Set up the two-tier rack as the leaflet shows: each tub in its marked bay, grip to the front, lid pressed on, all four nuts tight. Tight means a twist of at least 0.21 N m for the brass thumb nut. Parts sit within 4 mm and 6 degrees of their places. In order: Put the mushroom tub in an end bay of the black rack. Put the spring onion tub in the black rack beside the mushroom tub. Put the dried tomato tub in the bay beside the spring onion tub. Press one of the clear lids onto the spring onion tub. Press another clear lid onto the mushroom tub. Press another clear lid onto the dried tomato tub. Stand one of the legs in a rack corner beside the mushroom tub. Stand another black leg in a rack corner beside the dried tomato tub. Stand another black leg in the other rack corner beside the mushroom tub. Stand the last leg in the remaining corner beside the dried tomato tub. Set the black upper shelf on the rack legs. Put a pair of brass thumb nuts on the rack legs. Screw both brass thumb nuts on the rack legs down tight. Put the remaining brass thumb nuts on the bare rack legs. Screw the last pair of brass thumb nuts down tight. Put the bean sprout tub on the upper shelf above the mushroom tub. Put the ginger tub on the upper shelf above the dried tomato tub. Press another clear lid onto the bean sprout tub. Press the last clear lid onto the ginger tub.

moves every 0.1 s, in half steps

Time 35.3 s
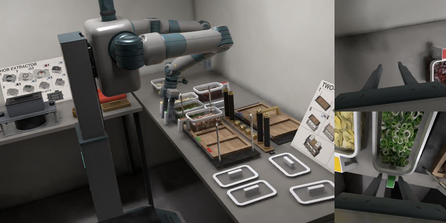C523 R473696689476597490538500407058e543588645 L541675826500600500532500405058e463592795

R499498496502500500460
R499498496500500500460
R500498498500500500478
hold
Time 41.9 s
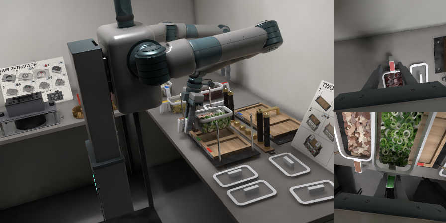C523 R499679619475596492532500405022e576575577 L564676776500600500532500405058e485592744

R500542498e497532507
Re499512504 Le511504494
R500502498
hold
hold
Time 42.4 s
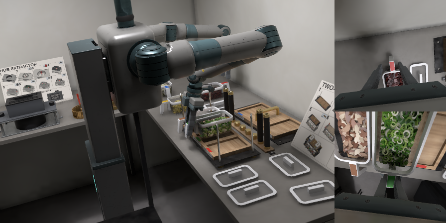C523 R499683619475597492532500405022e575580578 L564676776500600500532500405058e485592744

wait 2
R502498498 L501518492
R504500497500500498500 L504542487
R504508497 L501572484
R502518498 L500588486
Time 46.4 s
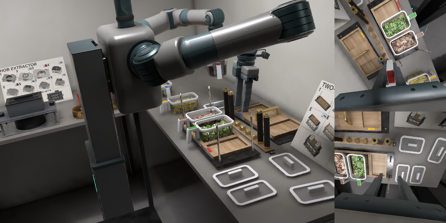C523 R556644581486599497525501403052e576550503 L543637671500600499400500507022e494575740

R635514399500506490500e464526390 L468472343500586500500e617482420
R638518400500506490500e466528406 L466468343500586500500e616478406
R638524402500504490500e469530422 L464470344500586500500
R640532404500504490500e476534441 L462474342502586500500
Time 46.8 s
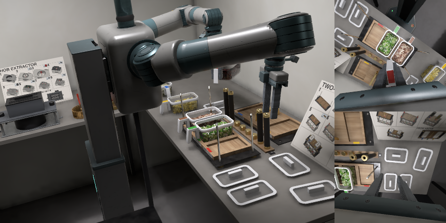C523 R579647564490599499522501402052e570555485 L538632644500600499417500555022e513572725

R639540408500506490503e482536454 L464484344502586498500
R636552413500506490500e491540471 L463504350500582498500
R632566416500506488495e497542482 L466524364500576498500
R621582421500504488500 L472544401500556500500
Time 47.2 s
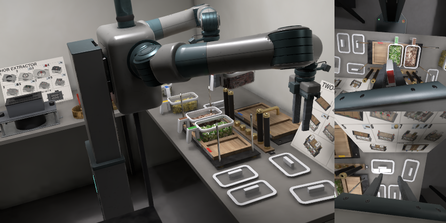C523 R602655549494600500519501402055e567561478 L532632618500600500453500588022e531571703

R608598428500504490500 L482550440500536498500
R588616441499504492500 L490538475
R568626454499502492500
R544618473e521560529
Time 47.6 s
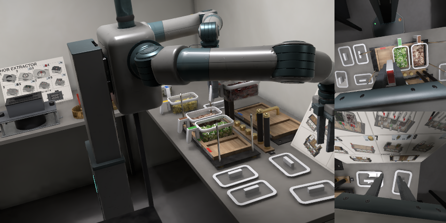C523 R619674538498600500517501401050e569571479 L530639610499600500468500595022e535577695

R524600484e519548529
R509562492e514530522
R502530498
L498496500501500496500
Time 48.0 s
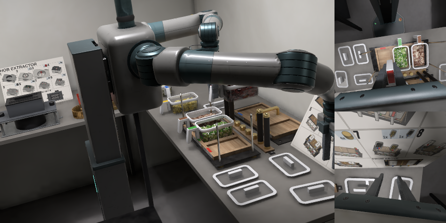C523 R622687536499600500517500401050e571577482 L530639610499600499468500595022e535577695

hold
hold
L498498502
hold
hold
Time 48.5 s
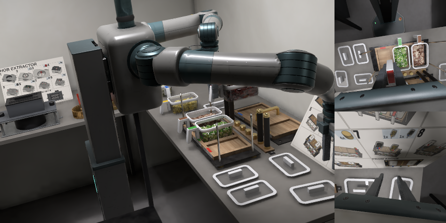C523 R622687536500600500517500401050e571577482 L530640610500600500468500595022e535577695

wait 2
R496496503 L497498505
L497498507
hold
R496496503
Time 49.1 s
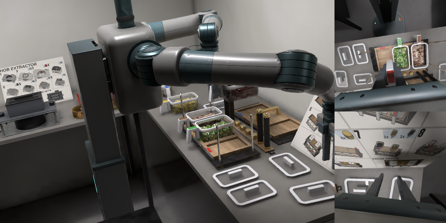C523 R622687536500600500517500401050e571577482 L530640611500600500468500595022e535577696

hold
hold
hold
B497498500
B487493500
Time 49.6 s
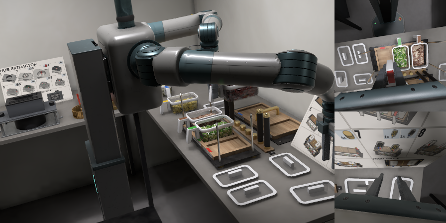C523 R622687536500600500517500401050e571577482 L530640611500600500468500595022e535577695

B473486500
B460480501
B455477501
B456478500
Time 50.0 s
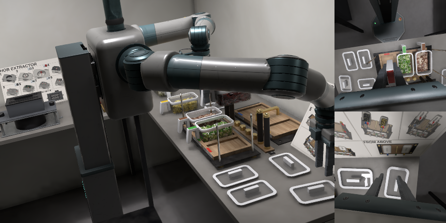C523 R610687524500600500517500401050e559576470 L518640599500600500468500595022e523577683

B465483500
R506504509 B479490500
hold
hold
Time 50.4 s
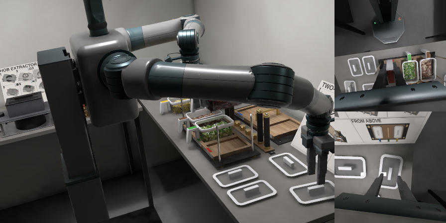C523 R602687516500600500517500401050e552577463 L510640591500600500468500595022e515577677

hold
hold
hold
hold
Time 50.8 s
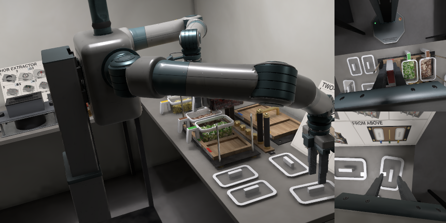C523 R603687517500600500517500401050e552577462 L511640592500600499467501595022e516577676

hold
hold
hold
hold
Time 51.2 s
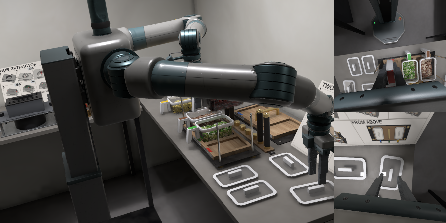C523 R603687517500600500517500401050e552577463 L511640592500600500468500595022e515577676

hold
hold
R494498501 L496514501
R492500501 L498536500
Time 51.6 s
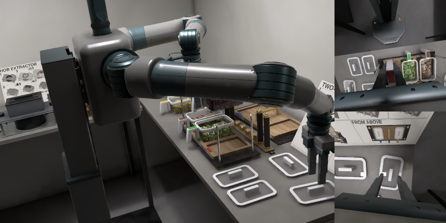C523 R602687517500600500517500401050e552577462 L510640591500600500468500595022e516577676

L498568500
L500592498
L498614498
L498626498
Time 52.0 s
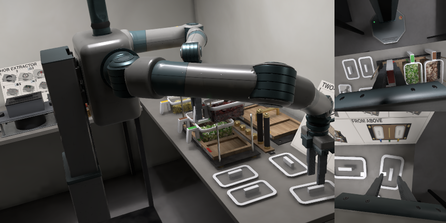C523 R602687517500600500517500401050e551577462 L511655591500600500468500595022e515588676

L496630501
L494624503
L496602503
L496576503501498496500
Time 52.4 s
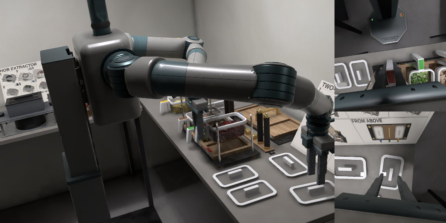C523 R602687517500600500517500401050e551577462 L510676591500600500468500595022e512603676

L498542502
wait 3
L498496500
hold
hold
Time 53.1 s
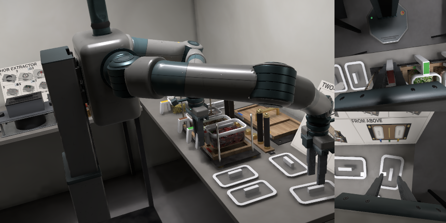C523 R602687517500600500517500401050e551577462 L510682591500600500467500594022e511607675

R498520498 L498500502502502498500
R497542496 L499506506
R497560496 L499514506
R500560498500500500460 L499520506
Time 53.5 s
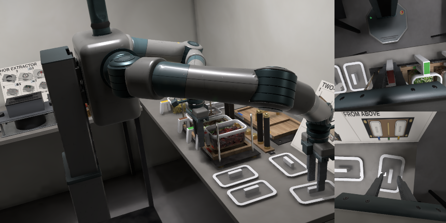C523 R602695516500600500517500401050e552580463 L510684592500600500468500595022e511607676

R500542500500500500460 L497524505
R498520500500500498460 L496524503
L496522501
L498518500
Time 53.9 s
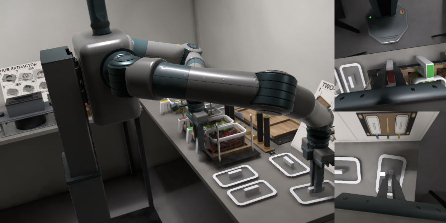C523 R602698516500600500517500401013e553583465 L510688592500600500468500595022e510610676

L500512500
hold
hold
hold
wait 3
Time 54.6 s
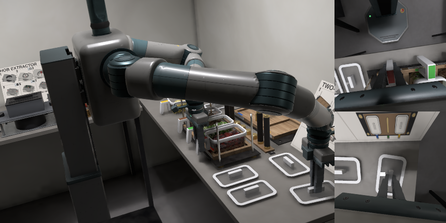C523 R602698516499600500517500401013e553583465 L510689592501600501468500595022e510611675

L498504500500500502536
hold
hold
hold
R498488500 L498498502
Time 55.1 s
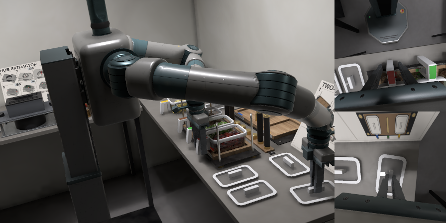C523 R602698516499600500517500401013e553583465 L510690592501600501468499595058e510611675

R496462501
R495420505
R490378514e491438483
R481352530e489426484 L496484501
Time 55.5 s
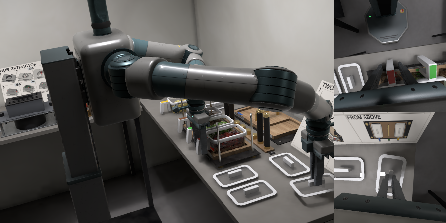C523 R602688517501600500517500401013e551578461 L510690592500600501468499595058e510611675

R469344548500498502500e493422495 L496462501
R456350564e497428505 L498428502
R442362578498496502500e503432520 L501390504500498500500
R430380594498496502500e509438533 L505364517500490500500
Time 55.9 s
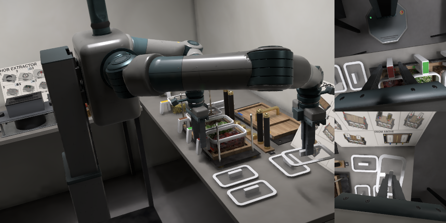C523 R597666524501600501518500402013e550565460 L510682592501600501468500595058e512605676

R423398610498496502500e519444552 L508354537500478500500
R416416621500496502500e525450569 L513362565500460500500
R414430630500494502500e529456580 L519380592500442502500
R408444633500494502500e531462592 L527404617500426502503
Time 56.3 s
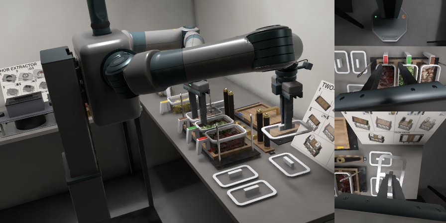C523 R583648545500600500520500402013e553555470 L513656601501600501450500586058e510589685

R405456635500494500500e531464602 L532426633500414502500
R403468637500494500500e531468615 L531446641500408500500
R405478639e529472625 L530460645500406500495
R408484641502494502500e526480632 L530472647500404500494
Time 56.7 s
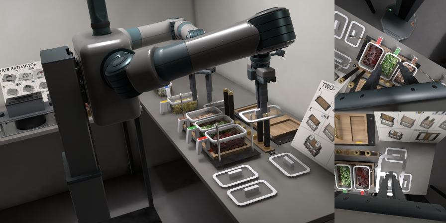C523 R567641569501600499524499403013e558549488 L519646624500600500413500550057e495581705

R409490639502494502500e519484639 L532480647502404500500
R409496637502494502500e513490642 L534486646502404500500
R409502637e506496649 L534490646502406500500
R409512635502494500500e501506652 L534492646502406500500
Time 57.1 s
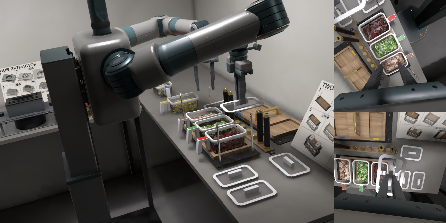C523 R553641592500600500527499404013e561546513 L525643649499600500400499495055e477579719

R409522635502494500500e493514653 L532496647502406500500
R410538630502494500500e486528652 L530500647502406500497
R413556626502496500500e482540647 L532506645502404500507
R423582610502496502500e480562637 L533512642502404500500
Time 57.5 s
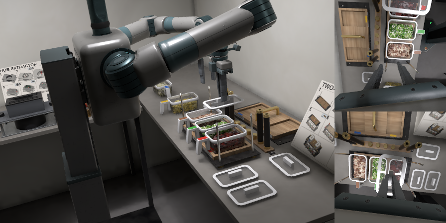C523 R538647616500600499530499404013e559549539 L531643675499600499418499442052e464579726

R438608589502496500500 L535522640502406500500
R457616560 L535530640502406500500
R477606532502498500500 L537538640502406500500
R490574512 L536550636504408499503
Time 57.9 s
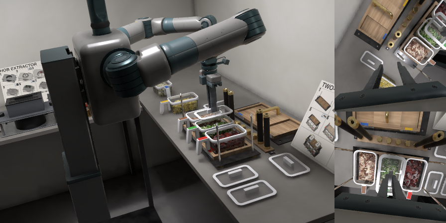C523 R529663628500600499531499405013e556561556 L536647696498600499456498410052e458581729

R498540498 L534566630504412499500
R499514496 L530586619504420499496e511536492
L526604607504428497500e516544489
L522620586504442497500e524552484
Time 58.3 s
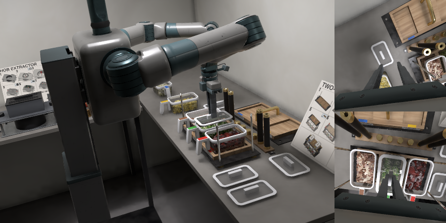C523 R529670629500600500531500405013e556565557 L542661721498600498511499401051e458587728

L519632564504458497500e531556481
L515626540502472498500
L508606521
L501572508502494498500
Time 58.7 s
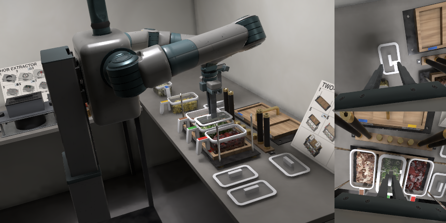C523 R529670629500600500532500405013e556565557 L545681730499600498531499405051e462596725

L498538498
L499512496
hold
hold
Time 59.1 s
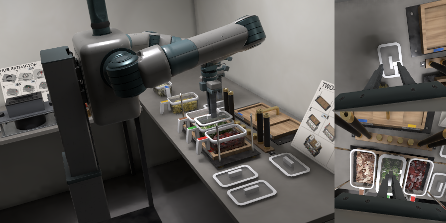C523 R529670629500600500531500405013e556565557 L545688731500600499532499405051e462598725

hold
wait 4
R499498496 L499496494
R499500494
L499496494
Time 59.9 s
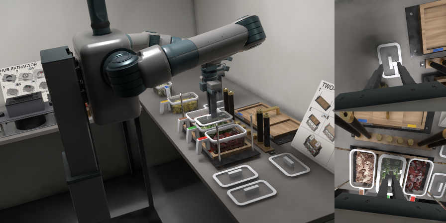C523 R529670629500600500531500405013e556565557 L545688730500600499532499405051e463598725

R499498496 L499496496
hold
hold
R502502498 L501516496502500500500
R503506495 L503536493
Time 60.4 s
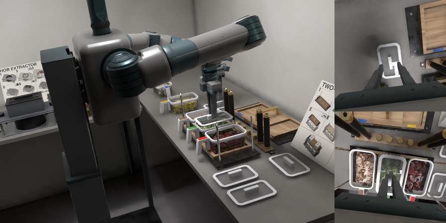C523 R529671629500600500531500405013e556565557 L545689730500600499532499405051e463598724

R503514495 L503554493
R503518495 L501554496502500500460
R500520498 L499538496502500500460
R498520498 L497516496502500500460
